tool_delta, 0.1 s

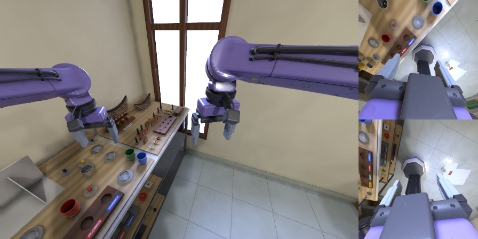R 97 263 278, 0 100 0, 98 0 18, 94. L -281 317 315, 0 100 0, 98 0 18, 94. Base. Camera 716, 0 58 81, 100 0 0

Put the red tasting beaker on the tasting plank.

R499499500500500500500 L499499500 B555502553
